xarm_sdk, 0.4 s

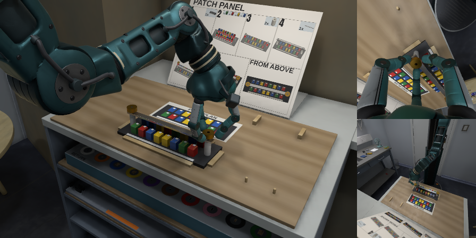R 426 -291 78, 0 1 -100, 6 100 1, 29, tips 0 -23 152, 20 11 152, -20 12 151. Base. Camera -178 -289 464, 86 9 -51, 10 -99 0
arm.set_servo_cartesian([426.0, -290.5, 78.0, 179.6, 0.2, 176.7])
arm.set_gripper_position(170)
arm.move_thumb(0.0, -23.0, 151.9)
arm.move_index(19.5, 11.3, 151.7)
arm.move_middle(-20.4, 11.8, 151.4)
base.move(0.0, 0.0, 0.0)

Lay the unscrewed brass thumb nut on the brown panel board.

arm.set_servo_cartesian([426.1, -291.6, 79.4, 180.1, -0.4, 154.5])
arm.set_gripper_position(215)
arm.move_thumb(0.0, -27.1, 152.0)
arm.move_index(23.1, 13.5, 152.2)
arm.move_middle(-23.1, 13.2, 152.4)
